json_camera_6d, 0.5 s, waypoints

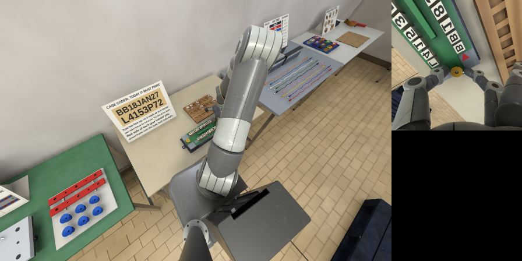R 162 -75 987, 1 53 85, -7 -85 53, 35, tips 0 -30 176, 30 124 158, 0 28 178, -30 124 158. Base. Camera 872, 0 -53 -85
{"arm": {"position": [0.162, -0.075, 0.987], "rotation": [-0.998, 0.061, -0.031, -0.068, -0.848, 0.526], "gripper": 0.035, "thumb": [0.000, -0.030, 0.176], "index": [0.030, 0.124, 0.158], "middle": [0.000, 0.028, 0.178], "ring": [-0.030, 0.124, 0.158]}, "base": [0.000, 0.000, 0.000]}

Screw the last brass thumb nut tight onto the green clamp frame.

{"arm": {"position": [0.161, -0.075, 0.987], "rotation": [-0.397, 0.779, -0.485, -0.918, -0.338, 0.208], "gripper": 0.034, "thumb": [0.000, -0.030, 0.175], "index": [0.030, 0.125, 0.157], "middle": [0.000, 0.028, 0.178], "ring": [-0.030, 0.124, 0.158]}, "base": [0.000, 0.000, 0.000]}
